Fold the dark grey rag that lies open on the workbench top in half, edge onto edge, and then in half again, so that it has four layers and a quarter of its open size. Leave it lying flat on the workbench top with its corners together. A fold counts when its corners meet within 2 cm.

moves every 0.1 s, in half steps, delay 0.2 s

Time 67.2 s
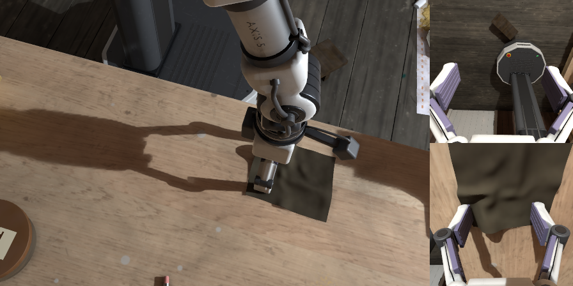C565 R521668321500600500470500405072e491541333 L653578497500600500470500405096e581498519

R498500506
R498502509500500500509
R500500510
R500498510
R499498507
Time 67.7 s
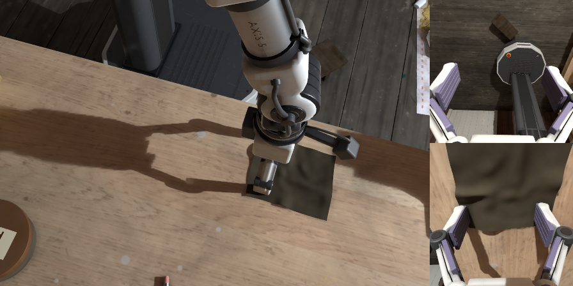C565 R521669322500600500470500405081e492541333 L653578497500600500470500405096e581498519

hold
hold
R497488503500504500500
R497478503500508500500
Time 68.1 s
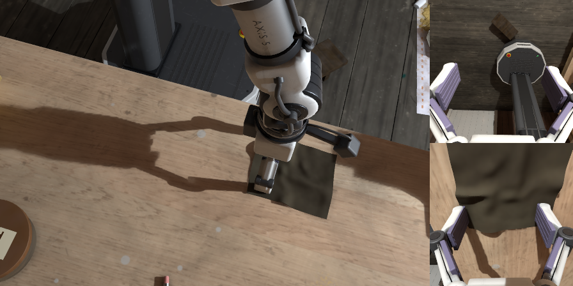C565 R522669323500600500470500405081e493541333 L653578497500600500470500405096e581498519

R500470503500510500500
R499470504500510500497
R502478504500520500500
R503488505500532500500
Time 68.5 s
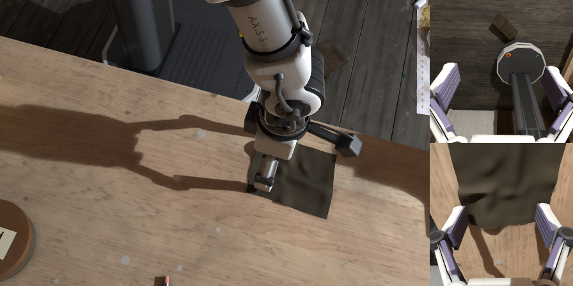C565 R522666322500600500466500406081e489540332 L653578496500600500470500405096e581498519

R505494504500538500500
R505496504500540500497
R506496505500540500500
R506496505500540500500
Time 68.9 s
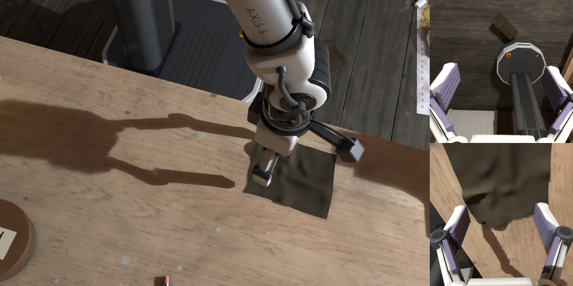C565 R523663323500600500449500414078e488538332 L653578497500600500470500405096e581498519

R505494504498538499500
R506494502498538499496
R506494502500540500500
R505496504500540500500
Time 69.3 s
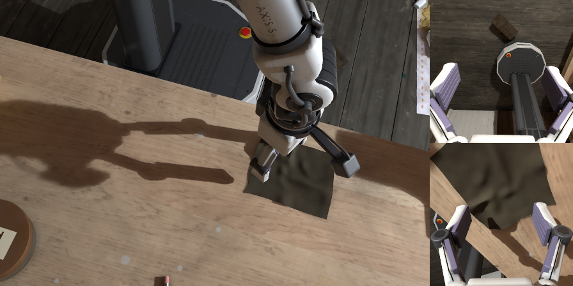C565 R524663323500600500430500428075e490538333 L653578497500600500470500405096e581498519

R505496504500540500500
R505496504500538500497
R505494504500538500500
R506494505500540500500
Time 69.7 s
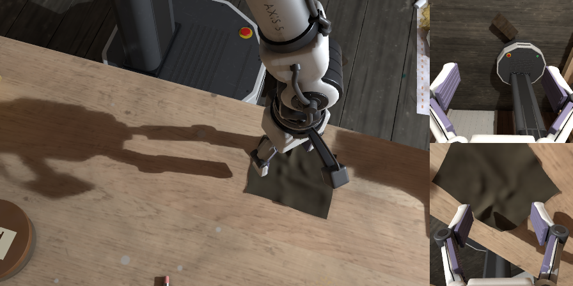C565 R526663322500600500412500453071e492537333 L653578497500600500470500405096e581498519

R506496505500540500500
R506496505500540500496
R505496504500538500500
R505496504498538499500
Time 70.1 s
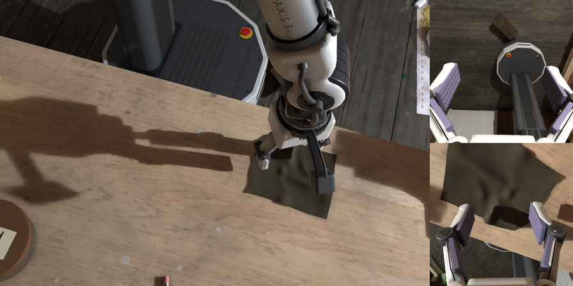C565 R528663323500600500402500479068e495537334 L653578497500600500470500405096e581498519

R505496504498538499500
R505494504500540500496
R505494504500540500500
R505494504500538500500
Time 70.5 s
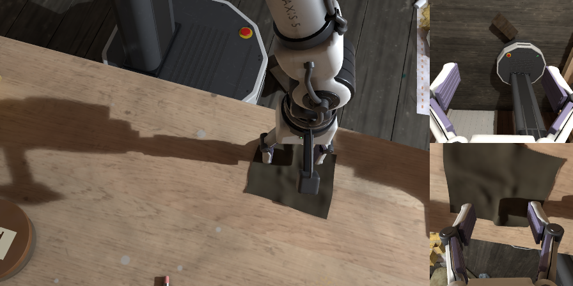C565 R529662323500600500400500505064e496537335 L653578497500600500470500405096e581498519

R502496504500524500500
R499496504
hold
hold
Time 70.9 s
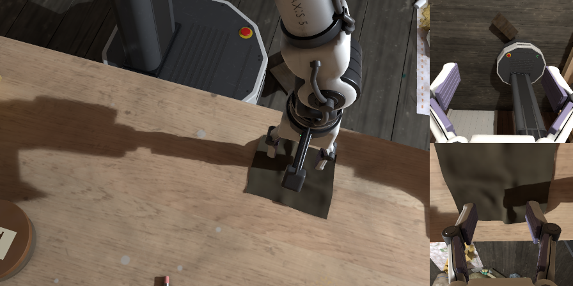C565 R531662323500600500404500529060e498537335 L653578497500600500470500405096e581498519

R498502509
R500508513
R500514516
R500514516
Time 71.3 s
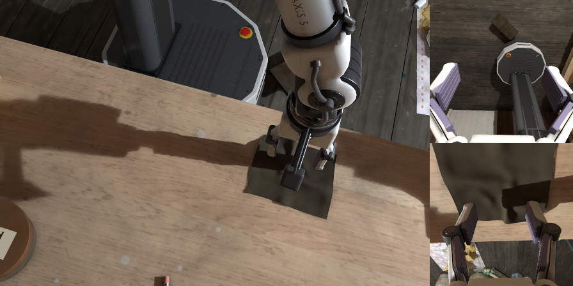C565 R531662323500600500404500530060e499537335 L653578497500600500470500405096e581498519

R499512514
R500510513
R498506509
hold
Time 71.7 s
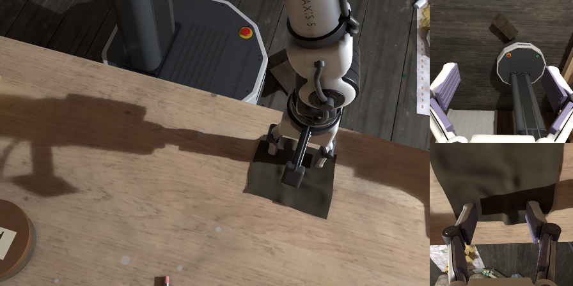C565 R532666325500600500404500529060e503538336 L653578497500600500470500405096e581498519

R496498505
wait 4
R497500503498500499500
hold
R496500505
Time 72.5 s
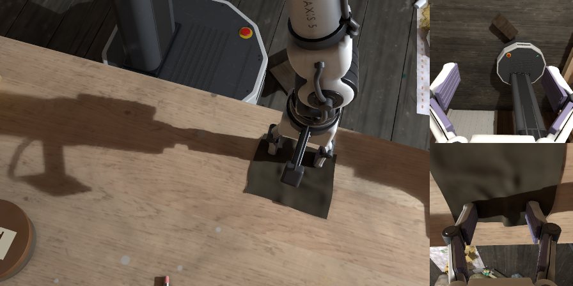C565 R532667326500600500404500529060e504539337 L653578497500600500470500405096e581498519

hold
R496500505499500502506
R499502504
R500500503500500500507
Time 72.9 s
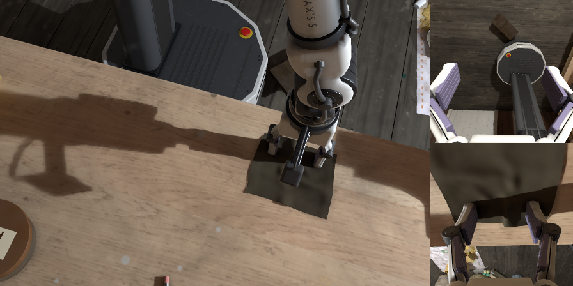C565 R532667326500600500404500529060e504539337 L653578497500600500470500405096e581498519

R500500503
R500500503
R501498508
R499498514
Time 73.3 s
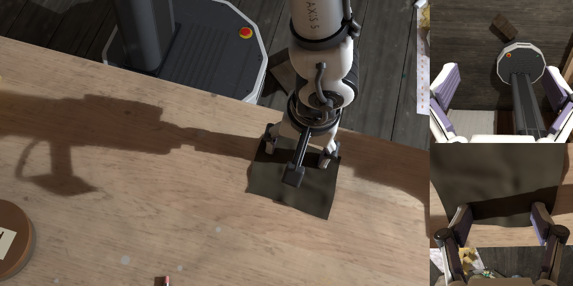C565 R532668326500600500404500529072e505540337 L653578497500600500470500405096e581498519

R498498522
R497498526
R496498530
R495498532
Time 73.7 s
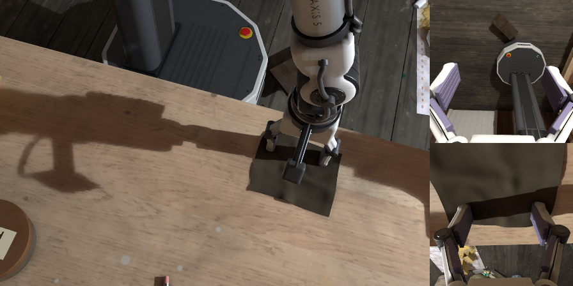C565 R532668327500600500404500529072e506540338 L653578497500600500470500405096e581498519

R494498533
R494498533500498500500
R495498535
R495500535
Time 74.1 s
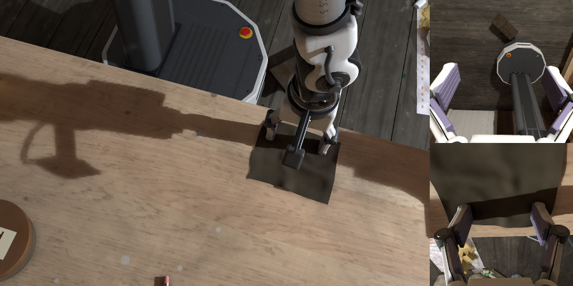C565 R532668333500600500404500529072e508539338 L653578497500600500470500405096e581498519

R495500535
R495498535
R496500530
R496500527
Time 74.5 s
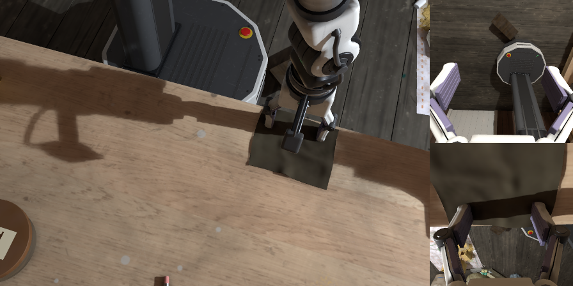C565 R532668338500600499404500528072e510538339 L653578497500600500470500405096e581498519

R496500525500498500500
R495500522
R495500516
hold
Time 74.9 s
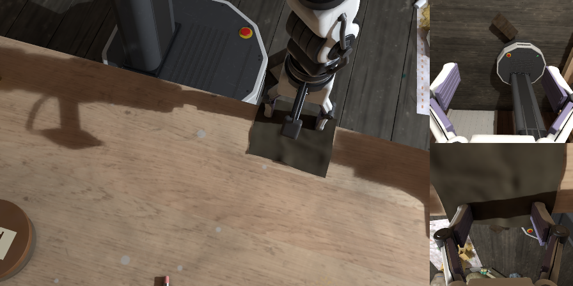C565 R532668343500600499404500528072e512537340 L653578497500600500470500405096e581498519

hold
hold
R498488506497496503500
R497478507495494506500
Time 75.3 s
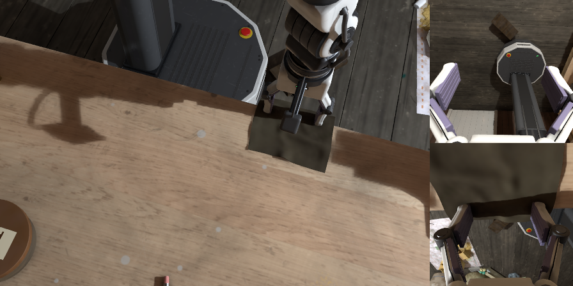C565 R532668345500600500404500528072e512537341 L653578497500600500470500405096e581498519

R497472507495492509500
R497476507494490511500
R497482507490482515500
R498488509488476521497
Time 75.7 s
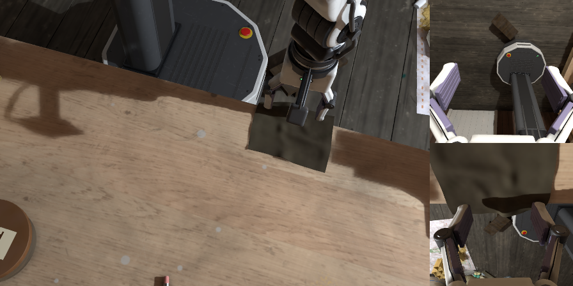C565 R532664345496600497403496524071e513535341 L653578497500600500470500405096e581498519

R500490510487474526500
R500490513486474527496
R500492516484474526500
R502492517484472526496
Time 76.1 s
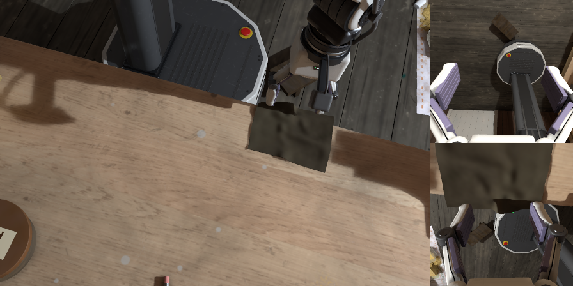C565 R532662346484598489402486511069e522532347 L653578497500600500470500405096e581498519

R501492518484472526500
R501492518484472526496
R502492520484474526500
R503494518486474527497
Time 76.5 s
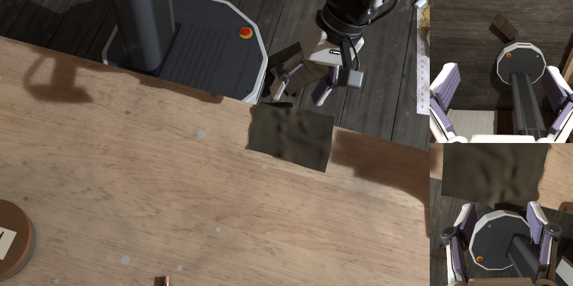C565 R533661349470592475405468495062e536533359 L653578497500600500470500405096e581498519

R505494517486474527500
R503494515484474526497
R502494514484472526500
R502496514486472524497
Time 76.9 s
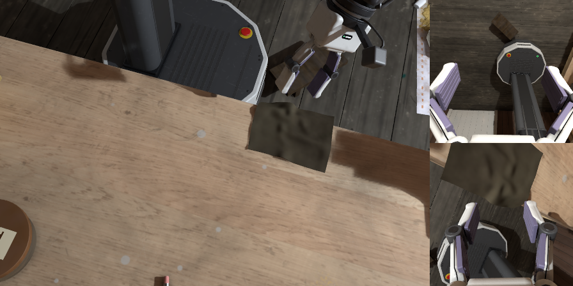C565 R534660352459581459416449481053e547537372 L653578497500600500470500405096e581498519

R503498512486472524500
R501500511484474526497
R501504511485472529500
R504506511486472527497
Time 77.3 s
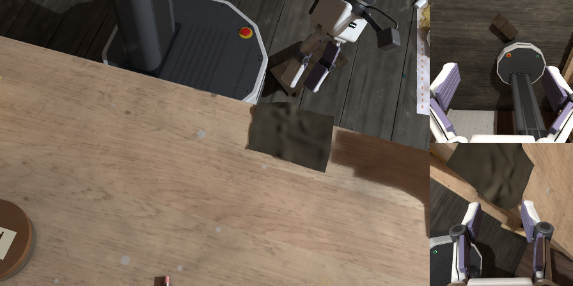C565 R535660354456571445429435473049e555542384 L653578497500600500470500405096e581498519

R504510511484472526500
R502512510484472526500
R502516510484472526500
R501516508484472526497
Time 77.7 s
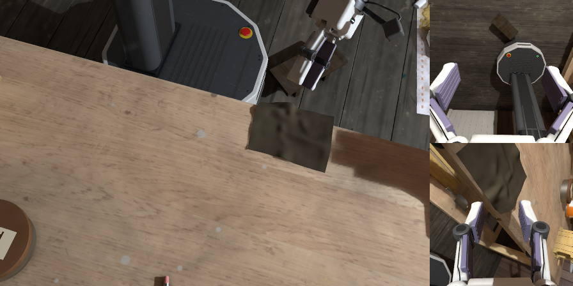C565 R536661356456554429451419469043e560552394 L653578497500600500470500405096e581498519

R499514504484472526500
R499514502484472526500
R497512500487476523500
R498512499489480517500
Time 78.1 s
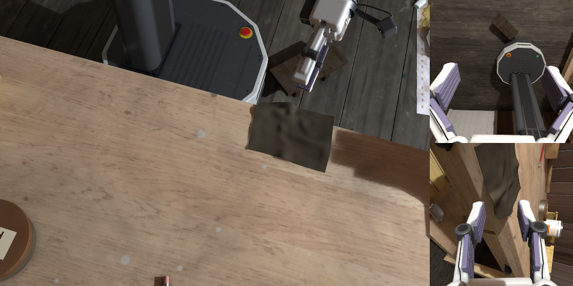C565 R537664358462539416473408470040e562563402 L653578497500600500470500405096e581498519

R497510497492484514500
R497508495493486512500
R495506496495490509500
hold
